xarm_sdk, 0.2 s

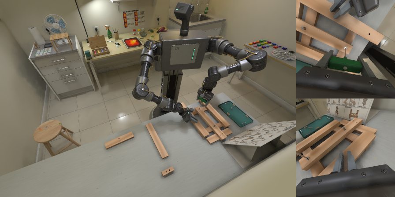R 511 61 55, 28 78 -56, 94 -34 0, 12. L 391 132 142, 1 -2 -100, -85 -52 0, 75. Base. Camera 1091 -366 975, -69 5 -73, 9 100 -2
right.set_servo_cartesian([510.8, 61.0, 55.3, 179.7, -56.0, 70.3])
right.set_gripper_position(96)
left.set_servo_cartesian([391.2, 131.6, 141.9, 180.0, -1.3, -58.4])
left.set_gripper_position(579)
base.move(0.0, 0.0, 0.0)

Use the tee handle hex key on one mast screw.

right.set_servo_cartesian([510.5, 59.6, 48.4, 179.9, -55.0, 70.2])
right.set_gripper_position(99)
left.set_servo_cartesian([393.1, 132.7, 140.8, 180.0, -1.3, -28.9])
left.set_gripper_position(505)
